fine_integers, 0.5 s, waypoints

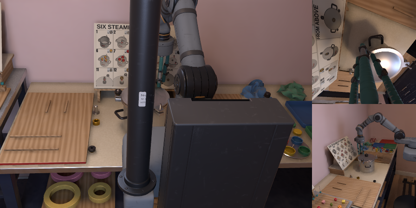R 648 31 181, 1 0 -100, -51 -86 -1, 43. Base. Camera -600 219 864, 83 -12 -54, -11 -99 7
64818,3091,18118,-30239,8273,-116,4259,0,0,0

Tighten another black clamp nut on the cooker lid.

64728,3048,18111,-31361,-1219,15,4258,0,24,-1
